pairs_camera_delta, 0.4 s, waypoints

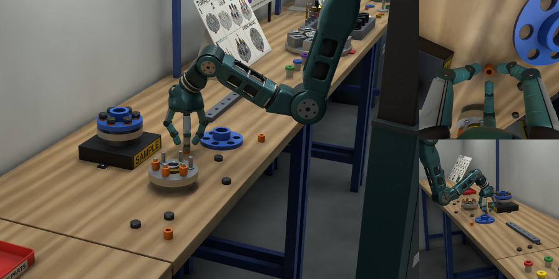R -62 5 1857, -1 92 38, 90 18 -40, 34, tips 0 -25 153, 22 13 153, -22 13 153. Base. Camera 760, 1 -92 -39

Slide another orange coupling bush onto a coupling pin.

position x=-1 y=+11 z=+4 rotation rx=+0.0 ry=-0.1 rz=+0.0 grip=-12 thumb thumb_x=+0 thumb_y=+6 thumb_z=+0 index index_x=-6 index_y=-4 index_z=+0 middle middle_x=+6 middle_y=-4 middle_z=+0 | base forward=+0 left=+0 turn_left=+0.0
